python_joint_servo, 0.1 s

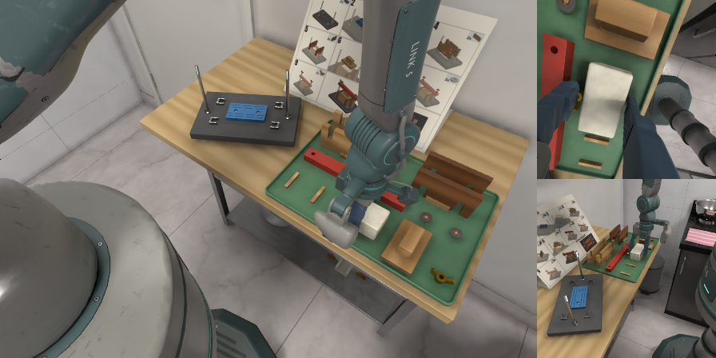R joints 38 57 115 -1 9 -114, 394 -281 836, 0 0 -100, -98 22 0, 70. Torso joints 334. Camera 47 -293 1412, 53 29 -80, 43 -90 -5
arm.servo_j([0.657, 0.988, 2.000, -0.011, 0.152, -1.996])
arm.gripper.move(0.070)
torso.move(0.334)

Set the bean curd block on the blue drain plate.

arm.servo_j([0.653, 0.986, 1.992, -0.010, 0.164, -1.993])
arm.gripper.move(0.059)
